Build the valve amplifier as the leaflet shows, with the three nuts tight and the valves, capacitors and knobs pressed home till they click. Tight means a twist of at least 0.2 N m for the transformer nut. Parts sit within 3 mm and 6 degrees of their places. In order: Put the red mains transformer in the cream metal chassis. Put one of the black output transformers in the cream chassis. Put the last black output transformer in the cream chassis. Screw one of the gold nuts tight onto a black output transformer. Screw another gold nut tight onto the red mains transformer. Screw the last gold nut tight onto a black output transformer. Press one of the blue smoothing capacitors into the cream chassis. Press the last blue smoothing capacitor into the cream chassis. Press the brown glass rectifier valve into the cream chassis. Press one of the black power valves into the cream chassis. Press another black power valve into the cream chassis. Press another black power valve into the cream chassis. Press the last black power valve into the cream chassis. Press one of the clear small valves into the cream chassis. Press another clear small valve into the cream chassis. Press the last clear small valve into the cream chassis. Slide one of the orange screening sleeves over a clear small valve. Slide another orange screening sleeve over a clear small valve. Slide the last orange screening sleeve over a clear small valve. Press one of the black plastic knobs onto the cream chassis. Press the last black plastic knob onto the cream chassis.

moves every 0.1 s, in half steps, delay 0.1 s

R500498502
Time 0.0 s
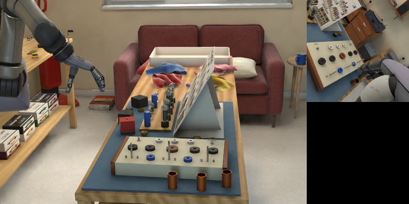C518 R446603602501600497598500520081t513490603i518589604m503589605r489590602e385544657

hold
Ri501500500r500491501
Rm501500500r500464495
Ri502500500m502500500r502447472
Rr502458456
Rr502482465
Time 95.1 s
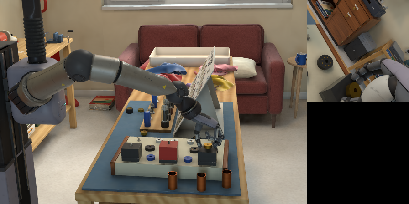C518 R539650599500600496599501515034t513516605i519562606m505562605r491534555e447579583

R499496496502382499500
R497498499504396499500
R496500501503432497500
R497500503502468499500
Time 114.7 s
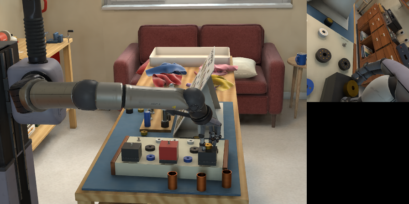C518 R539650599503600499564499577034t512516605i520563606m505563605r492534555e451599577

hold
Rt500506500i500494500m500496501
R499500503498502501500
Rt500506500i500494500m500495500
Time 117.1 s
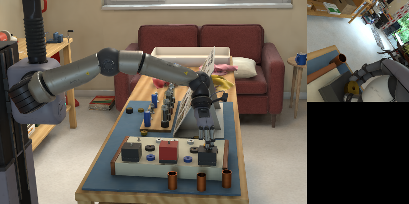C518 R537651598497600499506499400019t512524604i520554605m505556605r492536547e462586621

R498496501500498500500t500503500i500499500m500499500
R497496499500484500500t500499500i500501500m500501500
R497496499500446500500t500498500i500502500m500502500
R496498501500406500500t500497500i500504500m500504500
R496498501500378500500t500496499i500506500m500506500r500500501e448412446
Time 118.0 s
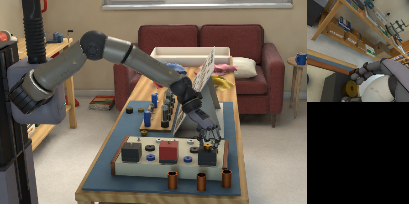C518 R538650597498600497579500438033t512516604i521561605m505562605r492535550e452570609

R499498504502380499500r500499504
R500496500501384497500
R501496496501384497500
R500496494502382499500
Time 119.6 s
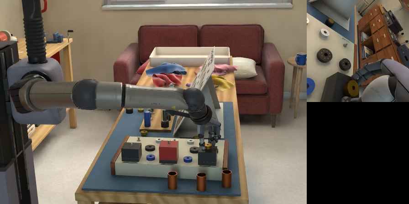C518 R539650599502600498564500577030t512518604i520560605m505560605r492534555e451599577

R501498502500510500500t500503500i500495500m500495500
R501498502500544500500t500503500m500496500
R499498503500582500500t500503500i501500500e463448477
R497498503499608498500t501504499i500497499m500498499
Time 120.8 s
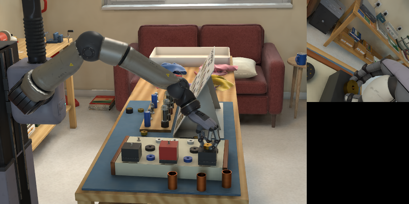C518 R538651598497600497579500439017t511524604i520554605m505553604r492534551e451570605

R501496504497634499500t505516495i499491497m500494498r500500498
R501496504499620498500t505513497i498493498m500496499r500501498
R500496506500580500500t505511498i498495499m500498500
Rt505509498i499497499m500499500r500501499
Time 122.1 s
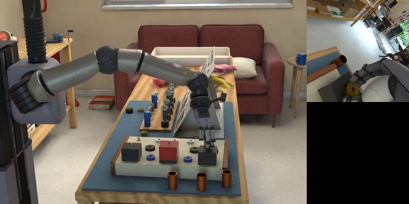C518 R538651598497600498516498401023t511519604i520555605m505555605r492535548e461583620

R495498504503370501500t501495500i500506500m500507500r500499504
R496500506503368501500t501498500r500499505
R498500507503368501500t501500500m500502500r500499505
R498500507503372501500r500500504e460534343
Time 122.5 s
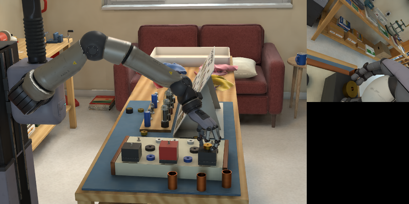C518 R538651598498600497579500438035t512515604i520562605m505562605r492534551e452571608

R499498504502380499500t500501500
R502496499501386497500
R503494495501390497500
R500496494502386499500
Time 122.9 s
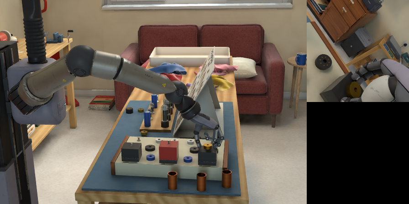C518 R538651599500600496600501507034t512516604i520562605m505563605r492534555e447579583

R498498494503382501500
R497498497502396499500
R496500501503432497500
R497498503501468497500
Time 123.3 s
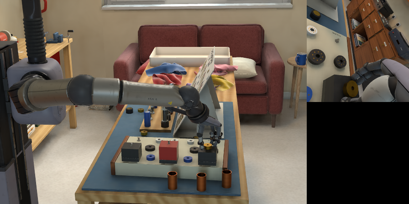C518 R539650599501600497574501568034t512516604i520562605m505563605r492534555e449597576

R497498503
hold
hold
R501500502500502500500t500505500i500495500m500495500
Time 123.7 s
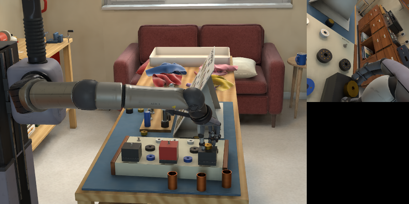C518 R539650599503600498563500577034t512516604i520562605m505563605r492534555e451599577

hold
R498500501500504500500t500505500i500495500m500495500
R498498501498510501500t500504500i500495500m500495500
R498498501498544501500t500504500m500496500e476476479
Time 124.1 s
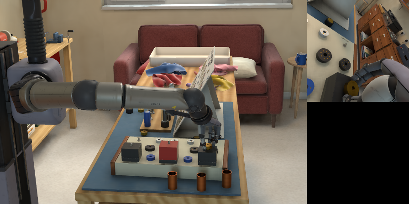C518 R539651599502600498565500576024t513521604i520557605m505557605r492534555e451599577

R499498503498582501500t500500499i500499500m500499500
R497498505499608498500t501512497i499494498m500495498r500500499
R496498508501612497500t504525491i498488496m500490495r500500497
R496498508501612497500t505533486i498483494m499485493
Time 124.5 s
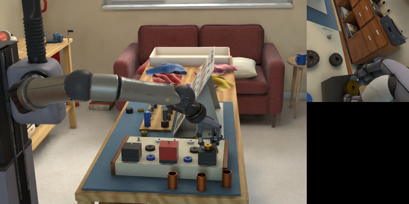C518 R539651598501600496592501539020t511522604i520555605m505554605r492534555e447592575

R498498507502612499500t507532486i498484494
R499496504499616498500t508530487i498484494r500500498e529408657
R499496504497622499500t508528489i497485495r500500498
R501496502497630499500t508525490i498486495m501488495r500500498
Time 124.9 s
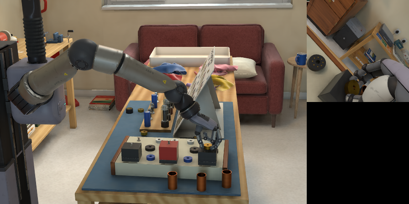C518 R538651598499600497596501473017t509524604i520554605m504554604r492534551e448573592

R501496504497634499500t507522492i498488496m501490496r500500498
R501496504497634499500t506518494i499490497m501493497r500500498
R504496505497632499500t506516496i498492498m500494498r500501498e554582566
R502496506497620499500t505514497i498493498m500496499
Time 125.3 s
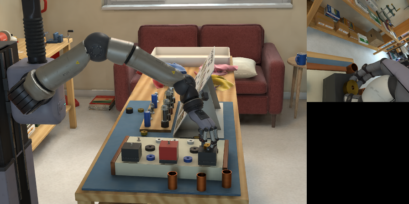C518 R537651598497600498549500413018t511523604i520554605m505553604r492534549e455573615

R502496506499580498500t506513497i499494498m500497499r500501499
R500498506500540500500t507512497i499496499m500498499r500501499
Rt508511498i500497499
Rt508512497i499496499m499496499
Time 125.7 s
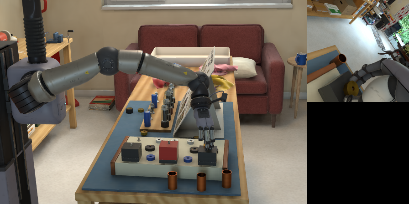C518 R537651598497600499507499400020t511522605i520554605m506555605r492536547e462586621

Rt504513496i499494498m499494498
Rt501508498i499496499m500496499
R497498505500498500500t500501500i500499500m501499500
R497498505500484500500t499498500i500501500m501501500
R497498505500448500500t500497500i500502500m500502500
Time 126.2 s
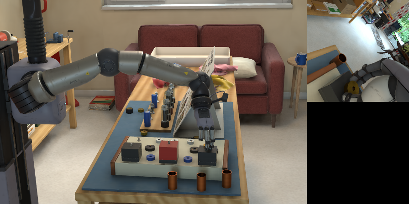C518 R537651598497600499506499400020t514522605i520555605m505555606r492536547e462586621

R497498505500410500500t500496500i500503500m500503500e458418468
R495498504500384500500t500495500i500506500m500505499r500500501
R495498504500374500500t499496500i500506500m500506500r500499504
R497498503501372502500m500504500r500499504
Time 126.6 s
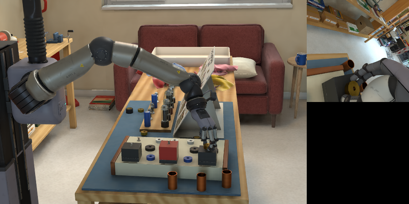C518 R538651598497600497547499412028t514518605i520559606m506559606r492536547e457575617

R497498505503374501500t499499500r500499505e458486375
R499498504503378501500r500499504
R499498503502382499500r500499503
R499496498502386499500r500500502
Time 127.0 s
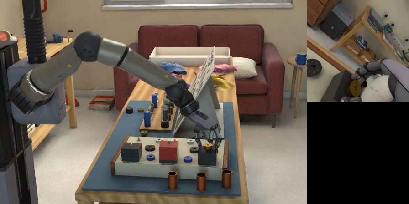C518 R538651599498600496595501469034t513516605i520563606m506563606r492534553e450571598

R501496496501390497500r500500501
R500496494501416497500
R498498494
R497498499502482499500
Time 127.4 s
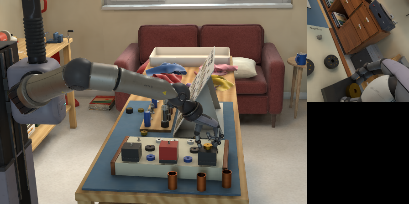C518 R539651600501600496595500532034t513516605i520563606m506563606r492534555e446586577

hold
hold
hold
hold
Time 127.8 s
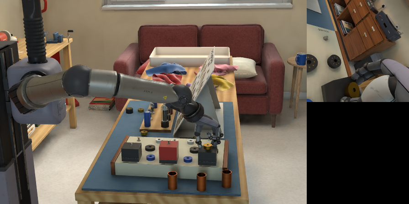C518 R538651599502600497592500540034t513516605i520563606m506563606r492534555e446589575

hold
Rt500506500i500494500m500494500
R499498503500502500500t500511500
Rt500505500i500494500m500494500
R499498503500508500500t499500500i500494500m500494500
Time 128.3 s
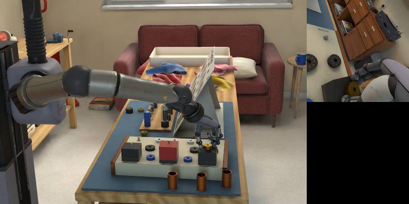C518 R538651599502600497592500539025t513521605i520558606m506559606r492534555e446589575

R501498502498526501500t500507498i500496499m500496498
R501500504498548501500t502521493i499492497m499491496r500500498e502454531
R499500504500562500500t503527490i498490496m499489495
R499498503500568500500r500500497
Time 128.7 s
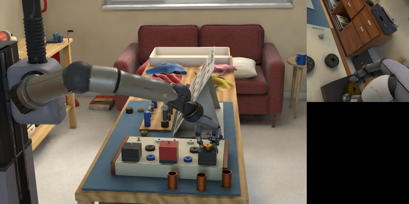C518 R539651599500600497596500527019t513523604i520553605m505556605r492534555e446585578

R500498500500570500500t503525490m500488495
R502498499500570500500t504526489i499491497m500487494r500500498
R501496497499572498500t506529487i499489496m499485493r500500498
R501496497499572498500t507531485i498488495m498482492r500500498
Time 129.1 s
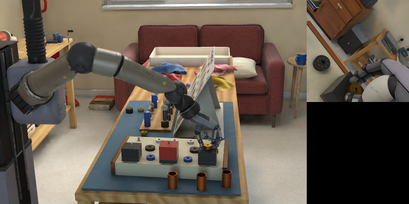C518 R538651599499600497599501487017t510525604i520552604m506557605r492534552e448574590

R501496497497572499500r500500498
R501496496498572501500t508529486i498490496m499483492r500500498e522500573
R501496496500572500500t509528487r500501498
R498496494500572500500i498491497m500484493
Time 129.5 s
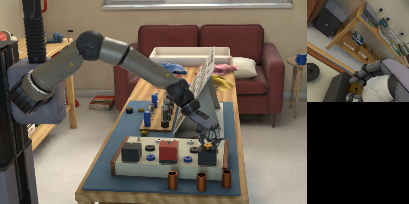C518 R538651599498600497585500448016t509525603i520551604m504557605r492534549e452570606

R498496494500572500500t510527488i498493497
R496496495498572501500t511526489i498494498m500485494r500501499
R496498495500572500500t512525490
R496498495500568500500i499495498
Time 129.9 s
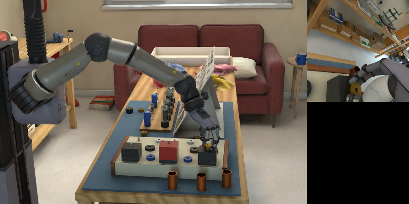C518 R539651599497600498557500418016t508525603i520550604m506557605r492535548e456574615

R494498494500550500500t512524490i499496498
R490498495t501519493i499495499m497482492
Rt494509497i499495499m498488495
Rt494504499m499490496
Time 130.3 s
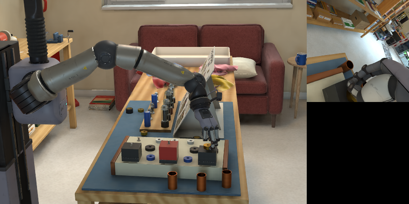C518 R539651598498600498529499404000t522542598i519549603m506552604r492536547e460580619

Rt492500501i500494499m500493498
Rt494498502i500496499m500494498
Rt493492504i500500499m500498499r500500502
Rt491482505i500508500m500506500r500499504
